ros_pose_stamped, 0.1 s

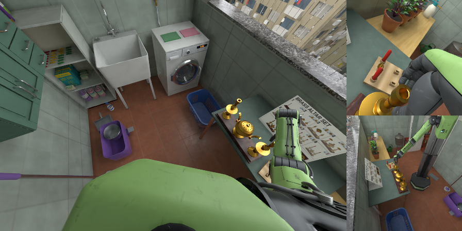R 398 -550 300, -1 0 -100, -74 -67 0, 39, tips 14 20 124, 24 75 125, 6 74 125, -10 41 59. Base. Camera 115 11 978, 47 9 -88, 18 -98 0
pose: {position: {x: 0.3980, y: -0.5497, z: 0.3003}, orientation: {x: 0.914, y: -0.405, z: -0.003, w: 0.001}}
gripper: {position: 0.0393}
thumb: {thumb_x: 0.0145, thumb_y: 0.0199, thumb_z: 0.1241}
index: {index_x: 0.0242, index_y: 0.0745, index_z: 0.1250}
middle: {middle_x: 0.0063, middle_y: 0.0739, middle_z: 0.1248}
ring: {ring_x: -0.0104, ring_y: 0.0412, ring_z: 0.0594}
base: {forward: 0.0000, left: 0.0000, turn_left: 0.000}

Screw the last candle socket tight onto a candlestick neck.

pose: {position: {x: 0.3971, y: -0.5498, z: 0.3000}, orientation: {x: 0.983, y: -0.184, z: -0.024, w: 0.000}}
gripper: {position: 0.0387}
thumb: {thumb_x: 0.0154, thumb_y: 0.0197, thumb_z: 0.1242}
index: {index_x: 0.0240, index_y: 0.0734, index_z: 0.1248}
middle: {middle_x: 0.0063, middle_y: 0.0732, middle_z: 0.1248}
ring: {ring_x: -0.0104, ring_y: 0.0402, ring_z: 0.0654}
